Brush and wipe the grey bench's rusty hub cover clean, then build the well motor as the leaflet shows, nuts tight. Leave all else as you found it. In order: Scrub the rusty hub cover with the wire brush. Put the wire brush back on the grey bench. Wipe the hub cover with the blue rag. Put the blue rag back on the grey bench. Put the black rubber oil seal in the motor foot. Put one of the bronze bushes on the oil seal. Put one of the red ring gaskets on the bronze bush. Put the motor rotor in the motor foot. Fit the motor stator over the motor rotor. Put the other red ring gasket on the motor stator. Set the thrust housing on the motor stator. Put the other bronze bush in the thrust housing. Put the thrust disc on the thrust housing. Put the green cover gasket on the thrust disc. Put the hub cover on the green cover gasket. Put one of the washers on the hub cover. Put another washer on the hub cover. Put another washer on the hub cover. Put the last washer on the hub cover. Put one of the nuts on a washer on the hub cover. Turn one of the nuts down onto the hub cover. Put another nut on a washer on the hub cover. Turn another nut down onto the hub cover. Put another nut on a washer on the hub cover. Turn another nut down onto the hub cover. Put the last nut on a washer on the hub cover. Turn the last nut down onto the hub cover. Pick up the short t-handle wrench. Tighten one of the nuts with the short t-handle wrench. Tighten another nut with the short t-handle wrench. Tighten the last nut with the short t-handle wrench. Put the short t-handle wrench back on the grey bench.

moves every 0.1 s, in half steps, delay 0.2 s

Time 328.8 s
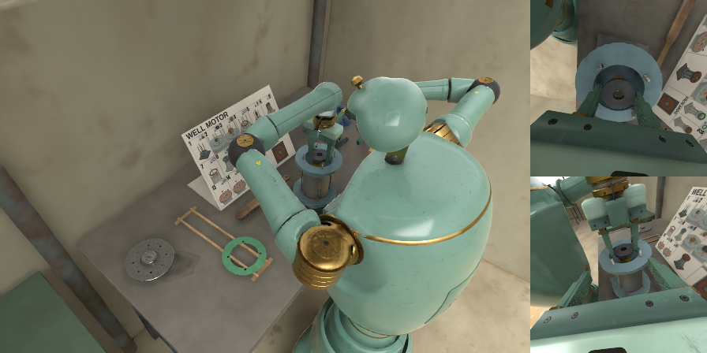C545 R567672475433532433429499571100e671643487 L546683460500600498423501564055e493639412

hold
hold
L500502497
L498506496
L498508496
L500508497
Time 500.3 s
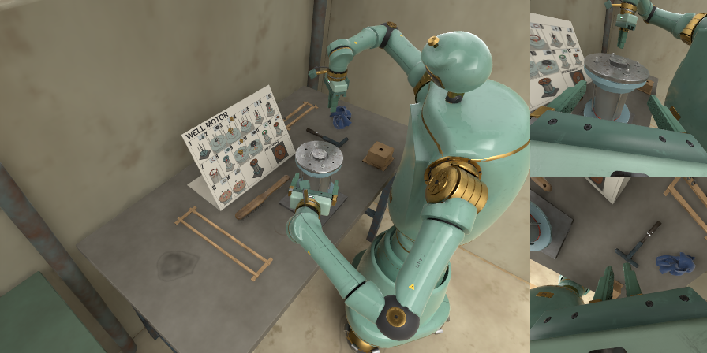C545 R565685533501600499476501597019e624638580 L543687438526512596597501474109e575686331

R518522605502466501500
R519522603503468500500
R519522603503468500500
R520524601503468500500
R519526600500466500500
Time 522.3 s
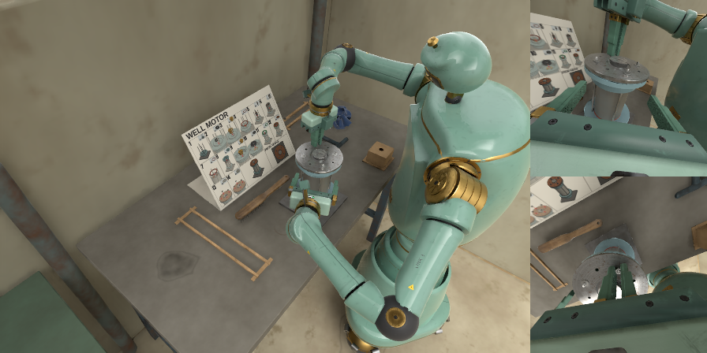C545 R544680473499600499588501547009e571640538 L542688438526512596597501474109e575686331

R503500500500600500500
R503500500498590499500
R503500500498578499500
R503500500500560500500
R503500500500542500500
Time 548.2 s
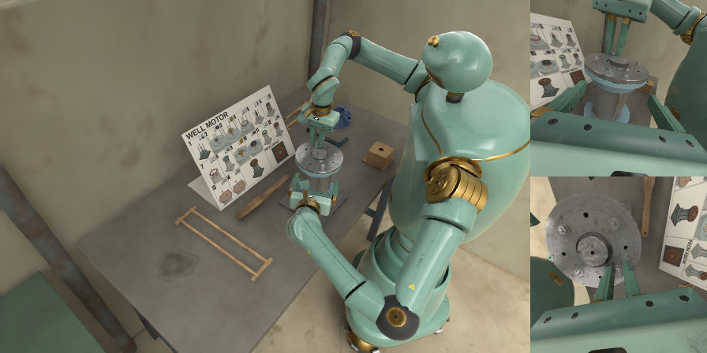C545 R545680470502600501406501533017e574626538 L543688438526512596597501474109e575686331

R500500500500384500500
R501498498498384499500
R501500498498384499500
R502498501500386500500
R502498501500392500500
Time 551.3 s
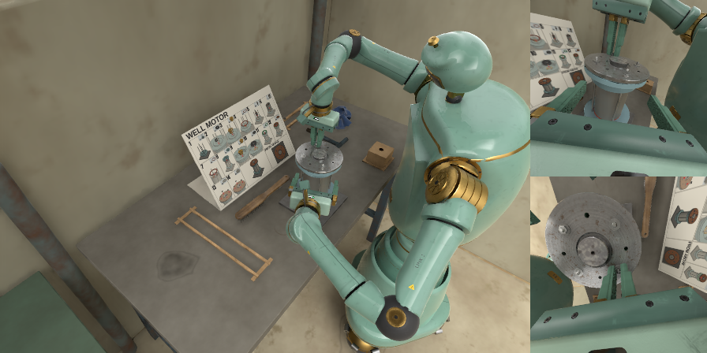C545 R544680471501600500424501565009e574628538 L543688438526512596597501474109e575686331

R504500501500602500500
R504500501501602498500
R504500501501602498500
R504498501500602500500
R503498500500602500500
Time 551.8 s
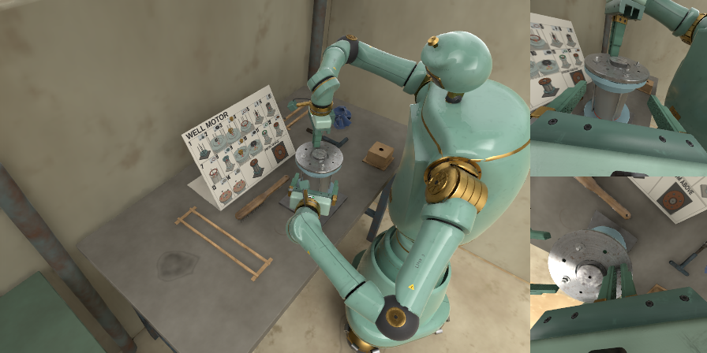C545 R543680472501600499506501600009e573632538 L543688438526512596597501474109e575686331

R503498500500604500500
R503500500500604500500
R503500500500602500500e494530498
R503500500498602499500
R503500500498602499500
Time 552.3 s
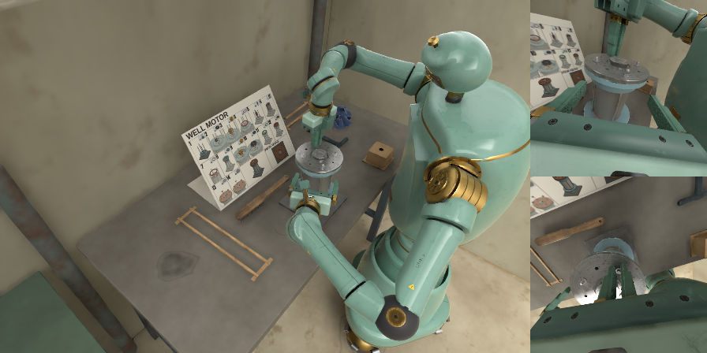C545 R544680473499600499583501555009e572638538 L543688438526512596597501474109e575686331

R503500500500600500500
R501500498500592500500
R501498498500578500500
R501500498500560500500
R501500498500544500505
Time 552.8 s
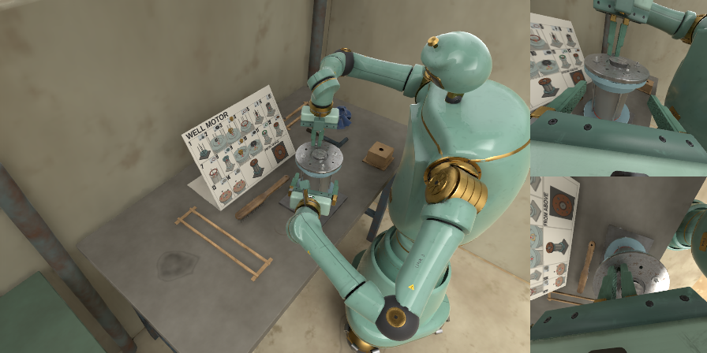C545 R545680474499600500596501472010e571644537 L543687438526512596597501474109e575686331

R501500498500524500500
R503500500498510499505
hold
R503500500500500500500
hold
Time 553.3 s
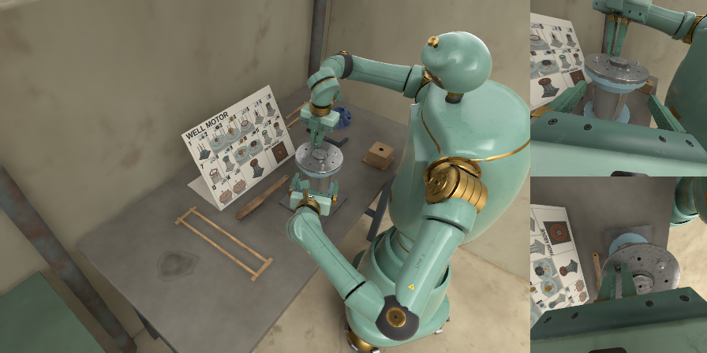C545 R546680473499600500585501447010e571645537 L543688438526512596597501474109e575686331

hold
R503500500500500500514
R503500500500500500507
R500498500500500500496
R500498500500500500495
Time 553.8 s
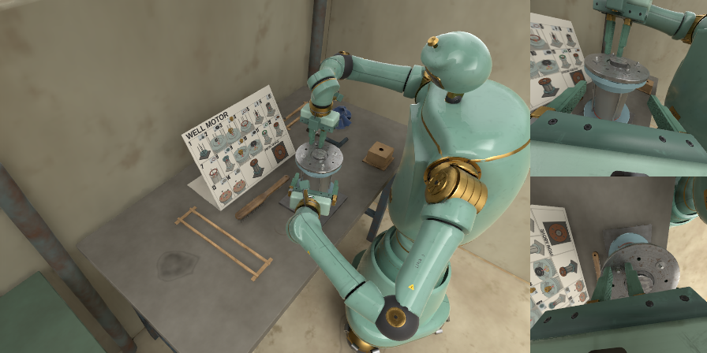C545 R546680473499600500585501447024e570645537 L543688438526512596597501474109e575686331

hold
hold
hold
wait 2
R500492500
R500482500
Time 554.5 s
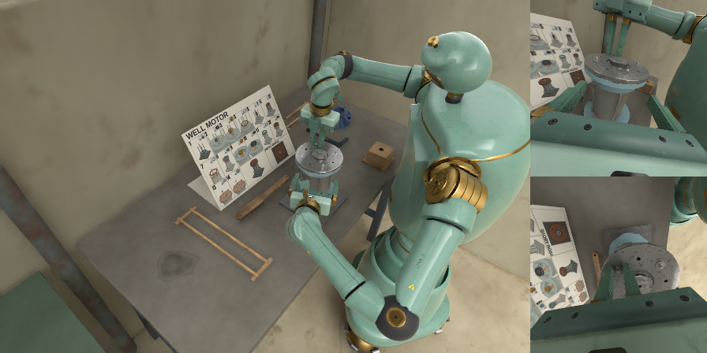C545 R546680473499600500585501447017e570645537 L543688438526512596597501474109e575686331

R502474501500498500500
R504470505500494500500
R506474519500484500500
R509482531500474500505
R512488541500466500500
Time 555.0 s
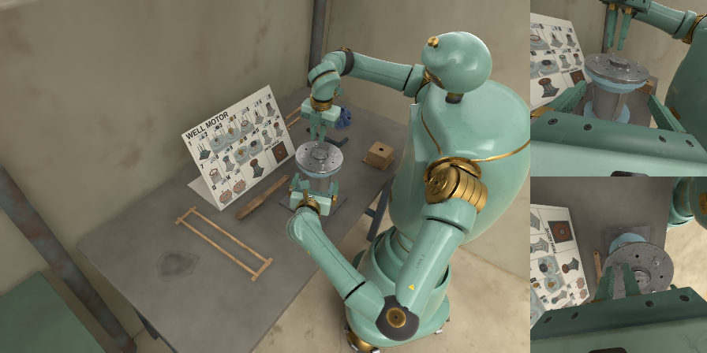C545 R546674475499600500588501452017e571641538 L543687438526512596597501474109e575686331

R514492545500464500497
R514492545500462500500
R513492544500462500500
R513492544500462500500
R513492544501464498500
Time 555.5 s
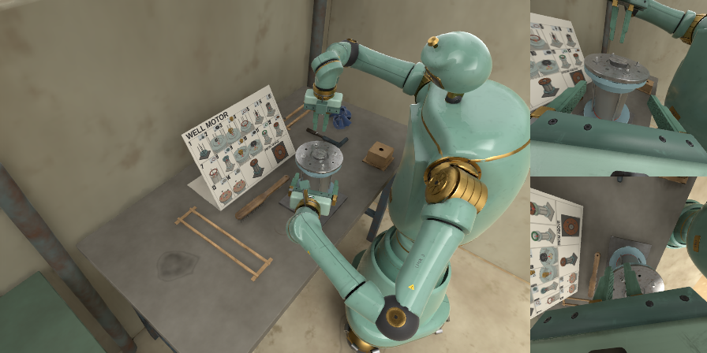C545 R549672486499600499598501483019e578637548 L543687438526512596597501474109e575686331

R513492544501464498500
R513492544500462500500
R511496545500462500500
R509502549500464500500
R507512552500462500500
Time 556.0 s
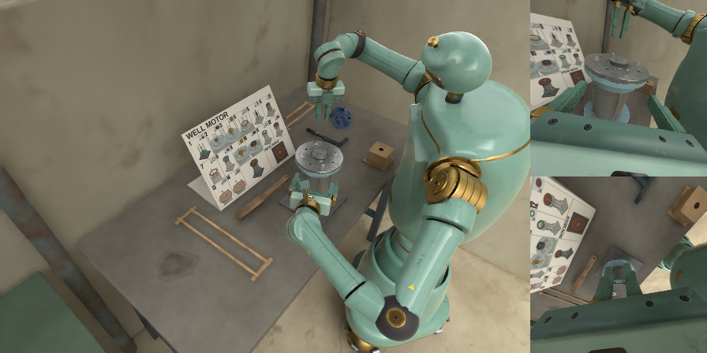C545 R551671498499600499599501517019e586634558 L543687438526512596597501474109e575686331

R503520554500462500500
R500524557501462498500
R500526557500464500500
R502526558502464501500
R502526558502462501500
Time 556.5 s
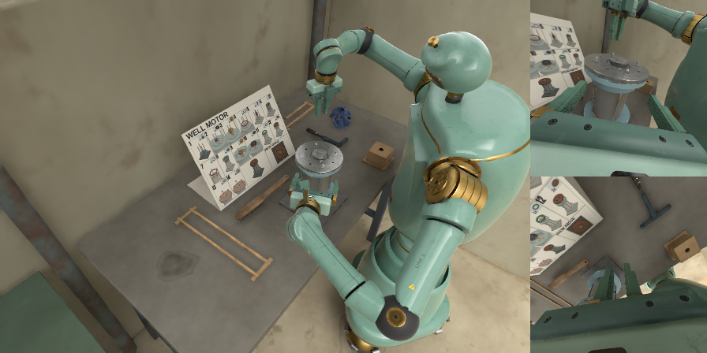C545 R551676512500600498587501549019e596636567 L543688438526512596597501474109e575686331

R500524557500462500500
R502526556500464500500
R502526556500464500500
R502528556502462501500
R500528557502462501500
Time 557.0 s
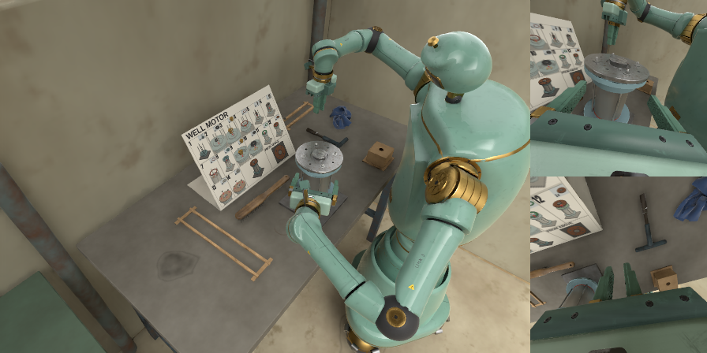C545 R551683526501600498566501575019e606638574 L543687438526512596597501474109e575686331

R500526557500462500500
R502526558500462500500
R502526556500462500500
R502526556500462500500
R502526556502464501500
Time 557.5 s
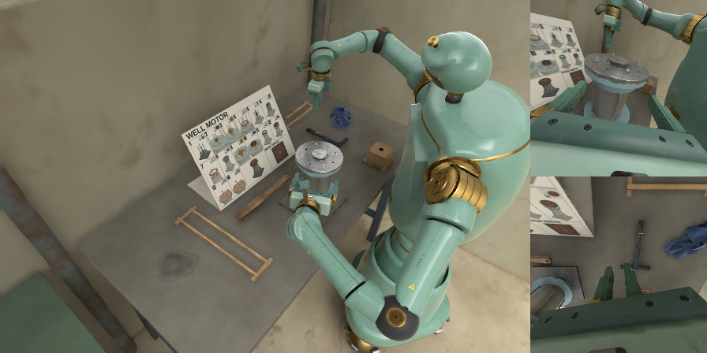C545 R551690541501600498536501593019e614641578 L543687438526512596597501474109e575686331

R502528556502464501500
R496530556500464500500
R479538556500462500500
R459546557500462500500
R443552555502464501500
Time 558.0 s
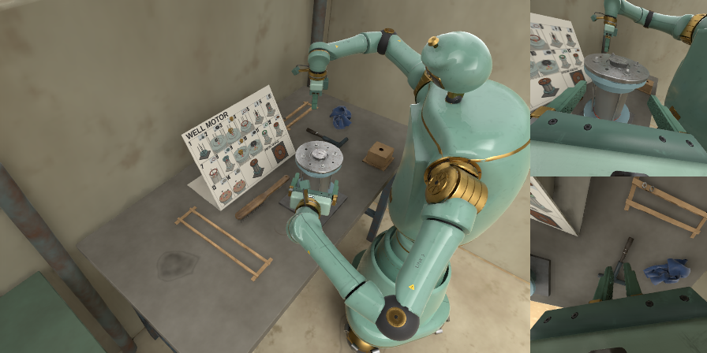C545 R549699555501600499504501600019e619643580 L543687438525512596597501474109e575686331

R434554553502464501500
R431556554502464501500
R430556553500464503500
R431556554500464503500
R436556550502468501500
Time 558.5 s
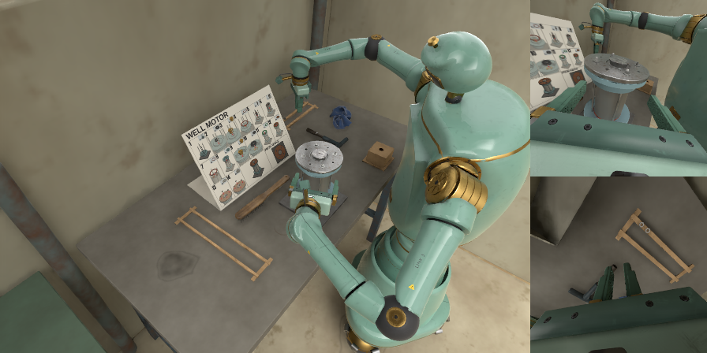C545 R533713569502600499471502596019e606648574 L543687438525512596597501474109e575686331

R446554540502478501500
R462552529502486501500
R477544518
R486538509
R492526504
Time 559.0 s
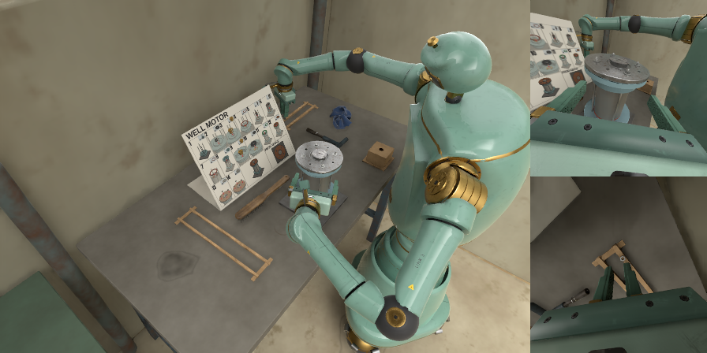C545 R522727579503600499454502589019e591656564 L543688438525512596597501474109e575686331

R497516500
R498508499
R500504497
hold
hold
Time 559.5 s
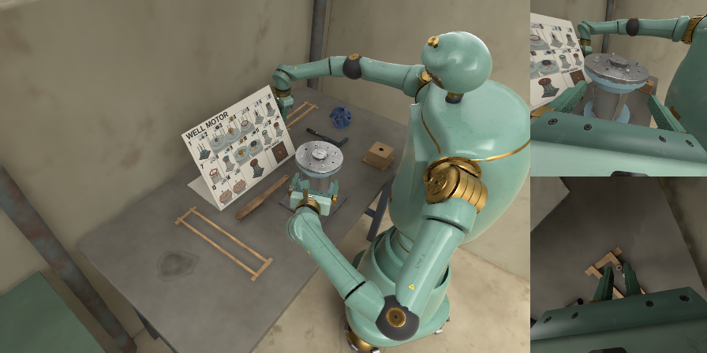C545 R520731579502600500454501589019e589659562 L543687438526512596597501474109e575686331

hold
R499502502
R499506502
R497510500
R498508499
R500506500
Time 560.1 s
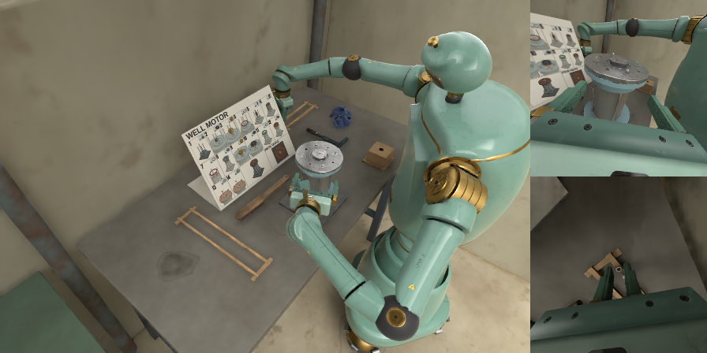C545 R520733579502600500454501589019e588660561 L543688438526512596597501474109e575686331

R502504501
hold
hold
R501500498500500500496
hold
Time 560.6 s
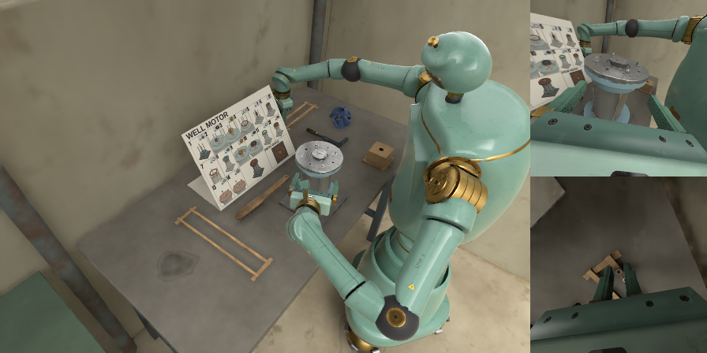C545 R520734579502600500454501589019e588661560 L543688438526512596597501474109e575686331

R502500501500500500496
hold
R500498500500500500497
hold
hold
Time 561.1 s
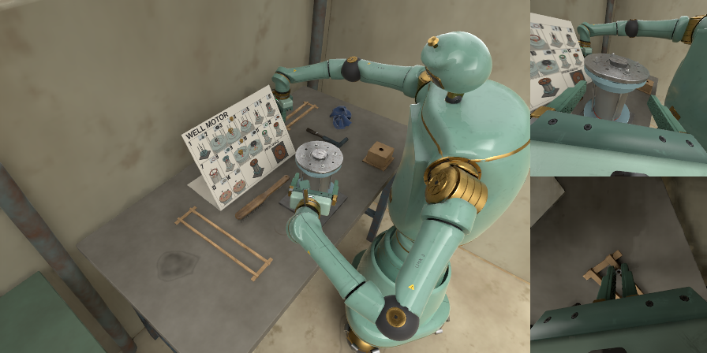C545 R520734579502600500454501589009e588661560 L543688438526512596597501474109e575686331

hold
R502496501499500502497
R502492501499500502505
R503486500
R501480498
R504474498500496500500
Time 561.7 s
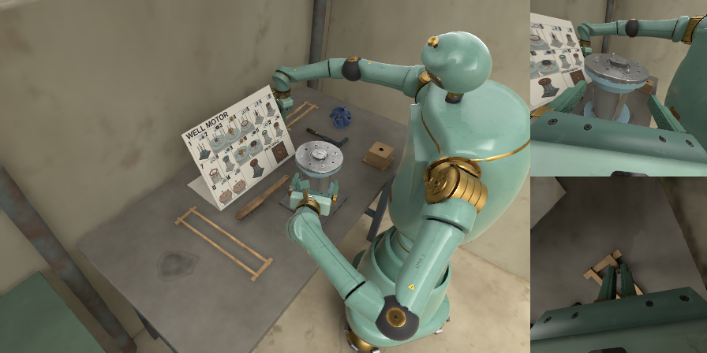C545 R520733579501600499454501589009e589660561 L543687438526512596597501474109e575686331

R510468497500490500500
R520460493500482500500
R528452486500474500500
R538454478500468500500
R544458473498464499500
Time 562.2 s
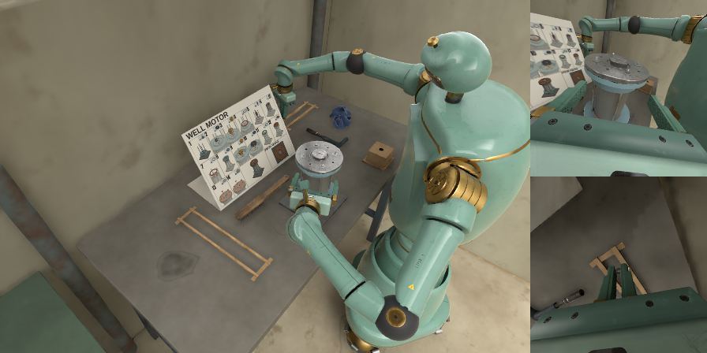C545 R523724578501600500444500583009e595654567 L543688438526512596597501474109e575686331

R548462471500464497500
R548462471500464497500
R548462471498462499500
R548462471498462499500
R547462470498462499500
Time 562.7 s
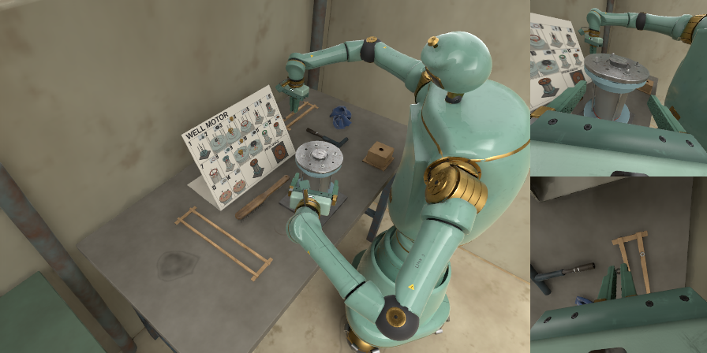C545 R535714570501600501420500560009e608647575 L543688438526512596597501474109e575686331

R546460471498462499500
R546460471500462497500
R546462471500462497500
R547462470498462499500
R544462467498464499500
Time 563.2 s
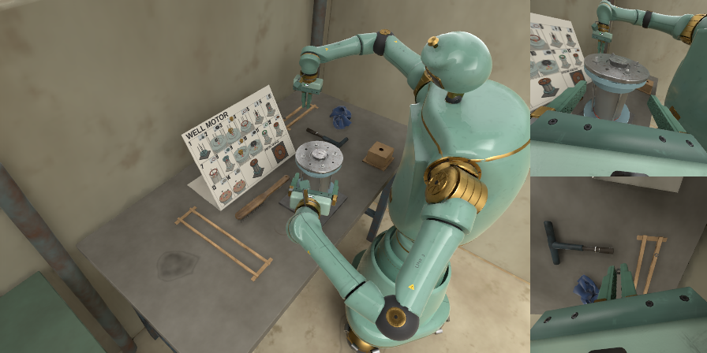C545 R548704562501600501404501530009e618642579 L543687438526512596597501474109e575686331

R532464459498464499500
R518468449501462498500
R502470437501462498500
R491470427498462499500
R485472425498462499500
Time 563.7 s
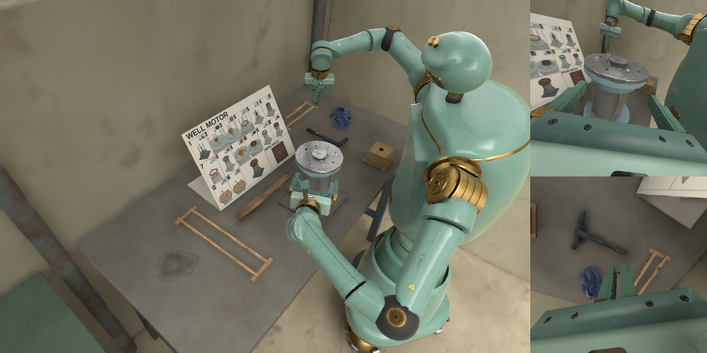C545 R555695551501600502400501496009e621639580 L543687438526512596597501474109e575686331

R486472428498462499500
R486472428500464500500
R487472426499464502500
R487472426499462502500
R487472426498462499500e452472470
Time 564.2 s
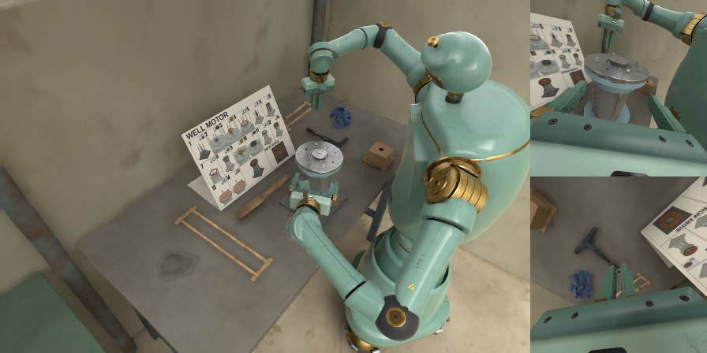C545 R551688531501600502407501463009e609634575 L543687438526512596597501474109e575686331

R487472426498462499500e452470465
R487472426500464500500
R487472426499464502500
R487474426499464502500
R486472428500462500500
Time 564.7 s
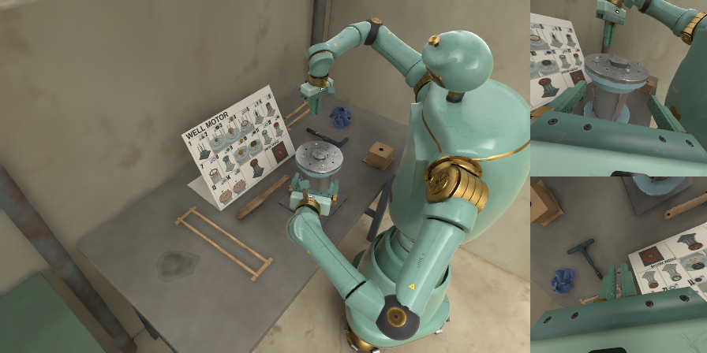C545 R548681512500600502425502434009e597627565 L543688438526512596597501474109e575686331

R487472426500462500500
R487470426498464499500
R487470426497464500500
R486474428499462502500
R486480431499462502500
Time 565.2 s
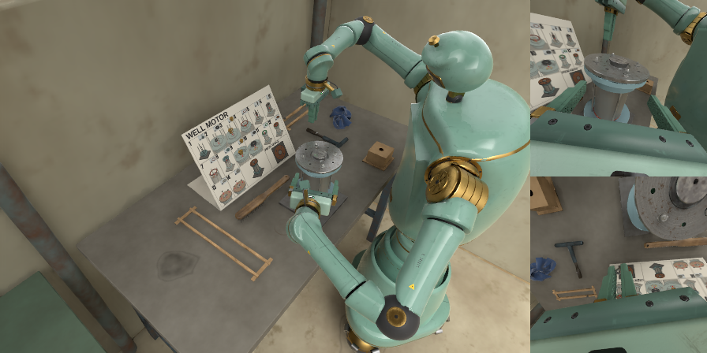C545 R544673494500600501451501413009e586621552 L543688438526512596597501474109e575686331

R487488436500464500500
R488496442500464500500
R487502446500462500500
R486506448499462502500
R486508448499464502500
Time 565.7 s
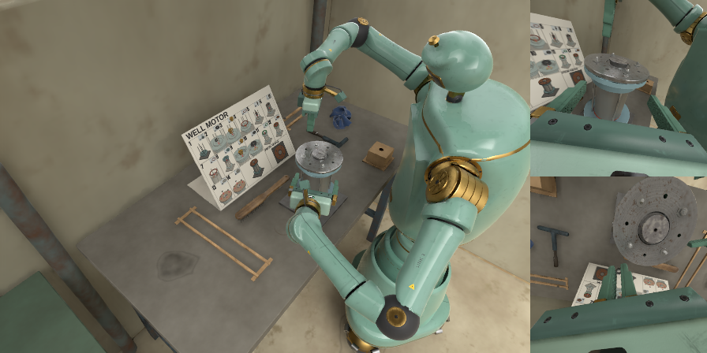C545 R541671478500600502483502402009e578618539 L543688438526512596597501474109e575686331

R486508448499464502500
R486506448500464500500
R488508452500466500500
R489510457500474500500
R491514464499484502500
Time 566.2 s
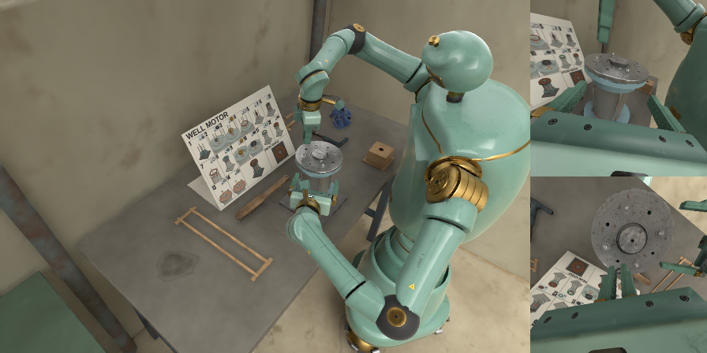C545 R537673465499600502515502401009e573618526 L543688438526512596597501474109e575686331

R496514475499492502500
R498514486
R499512494
R500510497
R501508498
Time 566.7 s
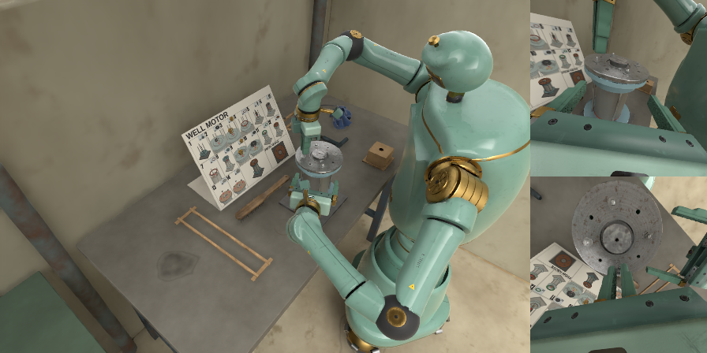C545 R535677459499600501523501403009e570620521 L543687438526512596597501474109e575686331

hold
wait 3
R502500501
R503500500
R503502500
hold
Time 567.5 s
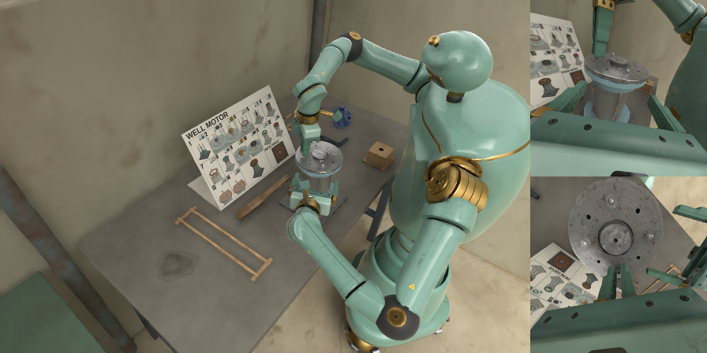C545 R536678459499600501523501403009e570621521 L543688438526512596597501474109e575686331

R500502500
R500502500
R503504500
R503504500
R503504500
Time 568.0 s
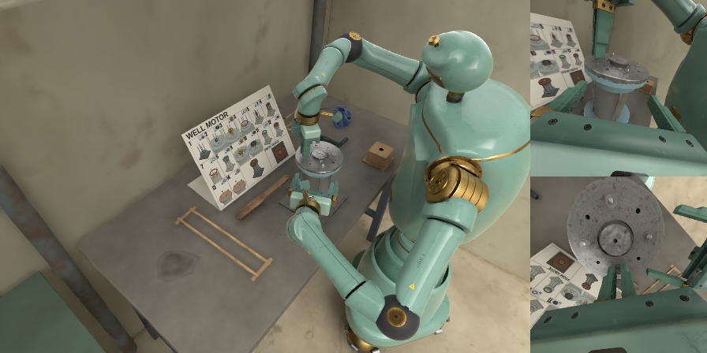C545 R536679459499600501523501403009e570622521 L543688438526512596597501474109e575686331

R503502500
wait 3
R503502500498512499500
R503502500498524499500
R503502500501538498500
R503502500501550498500
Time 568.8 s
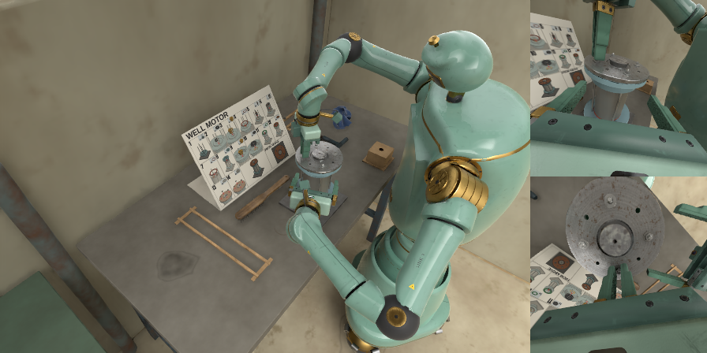C545 R536679459499600500518501402009e570622521 L543688438526512596597501474109e575686331

R501502498500566500500
R501502498500578500500
R501502498500588500500e496514502
R500502500500592500500e495520504
R502502501500592500500
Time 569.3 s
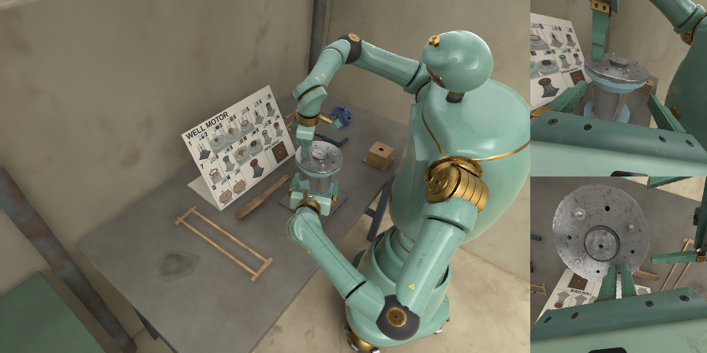C545 R536679457499600502464501407009e569624521 L543687438526512596597501474109e575686331

R502502501500592500500
R502502501500594500500
R502502501500594500500
R502502501500594500500
R502502501500594500500
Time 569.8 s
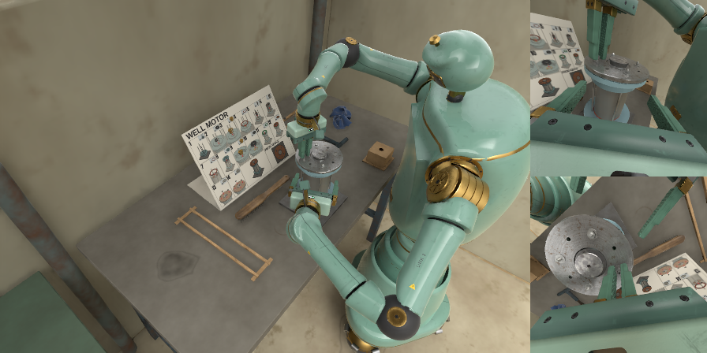C545 R534679456500600501407501464009e568627521 L543688438526512596597501474109e575685331

R500502503501592498500
R500502503500592500500
R500502503500594500500
R502502501500594500500e494522501
R503502502500594500500
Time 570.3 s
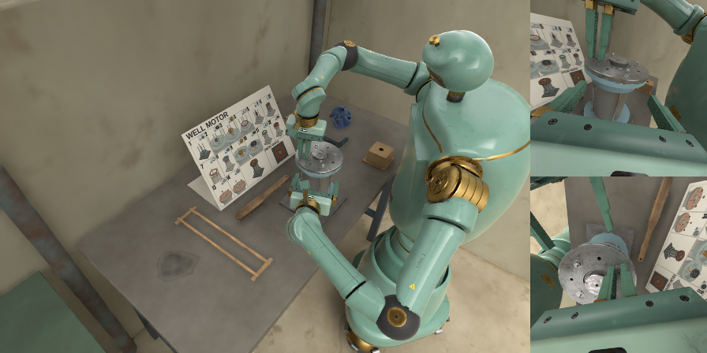C545 R533679456501600501411501545009e568630521 L543687438526512596597501474109e575685331

R503502502500592500500
R503502502501592498500
R503502502501594498500
R503502502500594500500
R503502502500592500500
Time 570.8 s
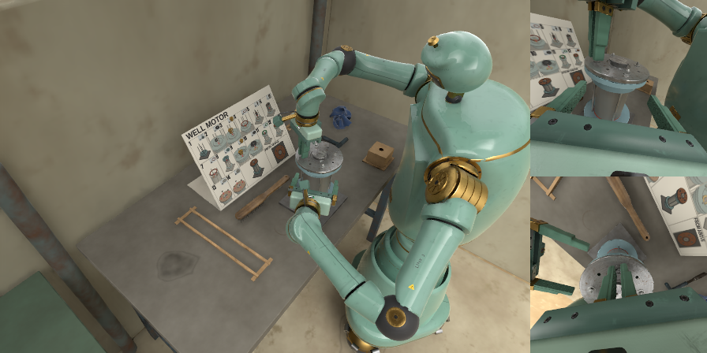C545 R532679457501600500474501597009e567634521 L543687438526512596597501474109e575686331

R503502502500592500500e496526499
R503502502498592499500
R504502501498592499500
R504502501501594498500
R504502501501594498500
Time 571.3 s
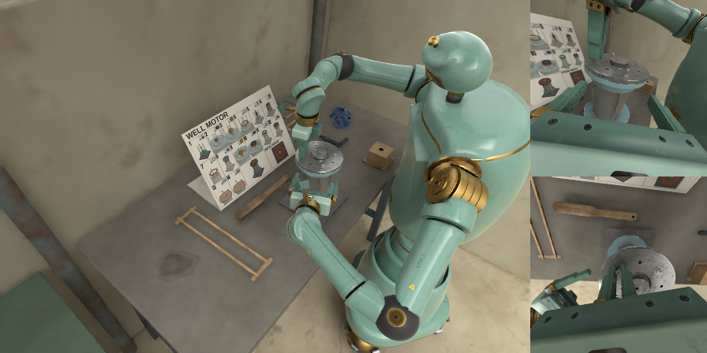C545 R532679459500600498554501584009e566639522 L543688438526512596597501474109e575686331

R504502501500594500500
R504502501500592500500
R503502500498592499500
R503502500498590499500
R503502500500584500500e500504500
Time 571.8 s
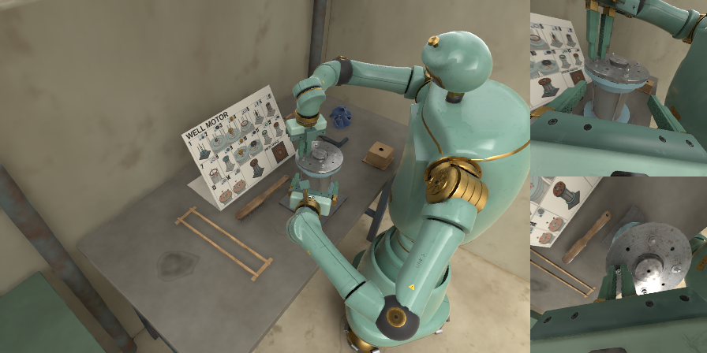C545 R533680460499600499599501516009e566643521 L543688438526512596597501474109e575686331

R503502500501572498500e500496500
R503502500500560500500e500502500
R503502500500546500500
R503502500500532500500
R503502500500518500500
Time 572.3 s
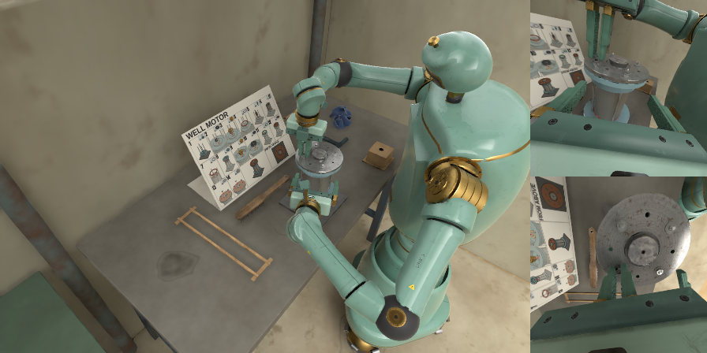C545 R534680460498600500588501453009e565644521 L543687438526512596597501474109e575686331

hold
hold
hold
R500500500501500498514
R500500500501500498508
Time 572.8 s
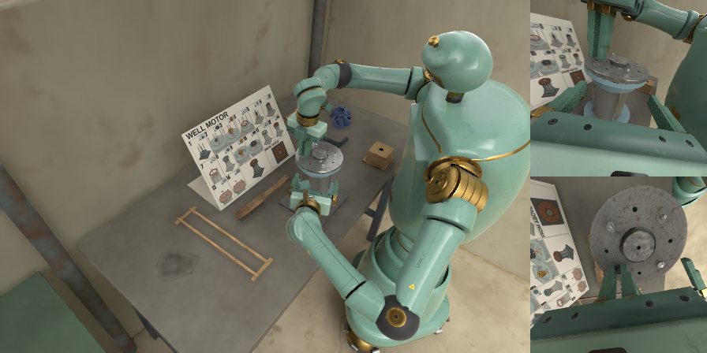C545 R535680460498600500582501443009e565645521 L543688438526512596597501474109e575686331

R503498500500496500500
R503498500500480500500
R500498500500460500500
R500500500500434500500
R501500498500412500500
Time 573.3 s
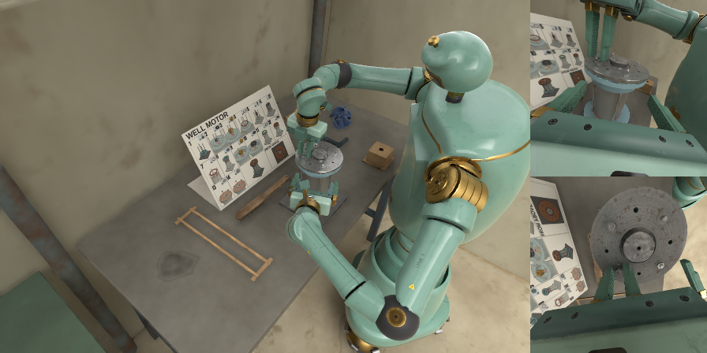C545 R535680460499600500587501451017e565644521 L543687438526512596597501474109e575686331

R501498498498396499500
R500498500498390499500
R500498500500386500500
R500500500500384500500
R501500498500384500500e503484502
